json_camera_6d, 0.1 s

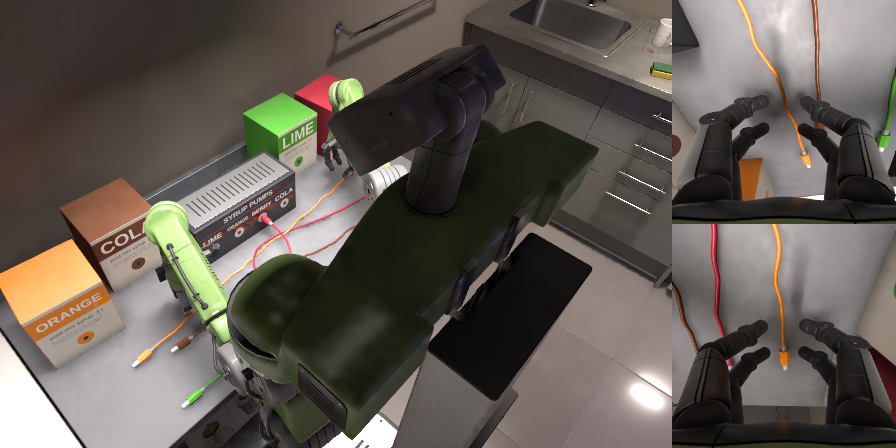R 19 -170 1479, -3 67 74, -77 -49 41, 34, tips 18 -25 146, 18 25 147, -18 25 147, -18 -25 147. L -338 171 1131, -5 68 73, 55 63 -55, 34, tips 19 25 147, 18 -25 147, -18 -25 147, -18 25 146. Base. Camera 1025, 4 -68 -73
{"right": {"position": [0.019, -0.170, 1.479], "rotation": [-0.633, 0.561, -0.534, -0.774, -0.485, 0.407], "gripper": 0.034, "thumb": [0.018, -0.025, 0.146], "index": [0.018, 0.025, 0.147], "middle": [-0.018, 0.025, 0.147], "ring": [-0.018, -0.025, 0.147]}, "left": {"position": [-0.338, 0.171, 1.131], "rotation": [0.834, -0.374, 0.406, 0.550, 0.627, -0.552], "gripper": 0.034, "thumb": [0.019, 0.025, 0.147], "index": [0.018, -0.025, 0.147], "middle": [-0.018, -0.025, 0.147], "ring": [-0.018, 0.025, 0.146]}, "base": [0.000, 0.000, 0.000]}

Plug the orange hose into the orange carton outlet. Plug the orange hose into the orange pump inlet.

{"right": {"position": [0.019, -0.170, 1.479], "rotation": [-0.633, 0.561, -0.533, -0.774, -0.485, 0.407], "gripper": 0.034, "thumb": [0.018, -0.025, 0.147], "index": [0.018, 0.025, 0.147], "middle": [-0.018, 0.025, 0.147], "ring": [-0.018, -0.026, 0.147]}, "left": {"position": [-0.361, 0.194, 1.113], "rotation": [0.734, -0.466, 0.494, 0.677, 0.557, -0.482], "gripper": 0.034, "thumb": [0.019, 0.025, 0.147], "index": [0.018, -0.025, 0.147], "middle": [-0.018, -0.025, 0.147], "ring": [-0.018, 0.025, 0.146]}, "base": [0.000, 0.000, 0.000]}
